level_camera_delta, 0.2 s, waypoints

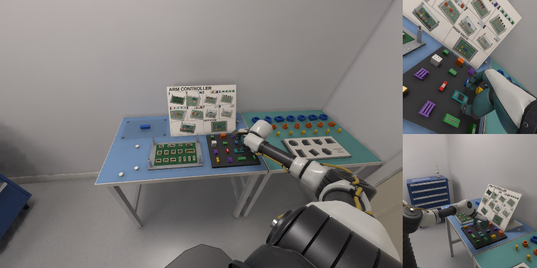R 230 613 587, 0 100 0, -10 0 99, 41, tips 15 19 124, 23 75 126, 6 75 125, -10 40 66, -22 39 59. Base. Head -36 40. Camera 687, 2 68 74, 100 -3 0

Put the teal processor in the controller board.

R501516502500500500501t500500500i500500500m500500500r500500499l500500500 B500500500
